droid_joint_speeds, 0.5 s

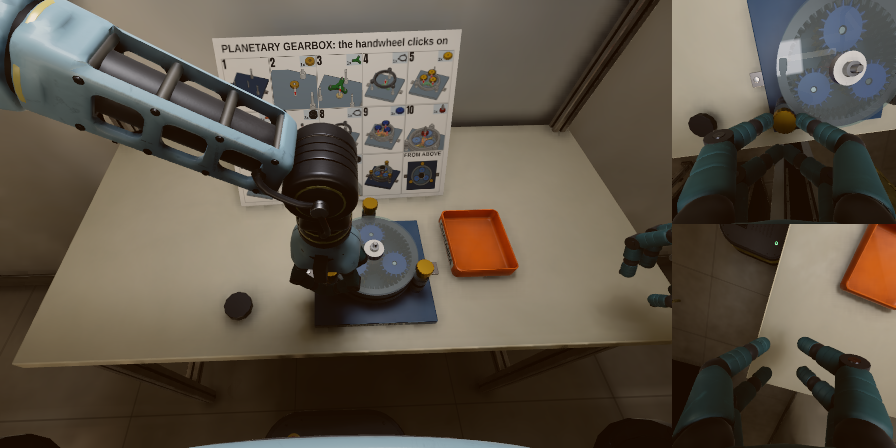R joints 6 147 -36 130 -46 45 158, 300 -432 137, 0 0 -100, 94 35 0, 27, tips 19 -22 131, 19 22 131, -19 22 131, -19 -22 131. L joints 123 12 -119 119 -69 58 -6, 329 4 100, 0 -1 -100, -15 -99 1, 19, tips 19 18 131, 19 -17 131, -19 -6 127, -19 5 127. Torso joints 700. Base. Head -1 56. Camera 125 -4 538, 56 -1 -83, -2 -100 0

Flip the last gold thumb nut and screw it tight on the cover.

[0.00, 0.00, 0.00, 0.00, 0.00, 0.00, 0.00, 0.75, 0.000, 0.000, 0.000, 0.000, 0.000, 0.000, 0.000, 0.000, 0.000, 0.000, 0.000, 0.000, -0.20, 0.16, 0.12, -0.04, -0.16, 0.21, -2.23, 0.96, 0.000, 0.000, 0.000, 0.000, 0.000, 0.000, 0.000, 0.000, 0.000, 0.000, 0.000, 0.000, -0.001, 0.000, 0.000, 0.000, 0.00, 0.00]
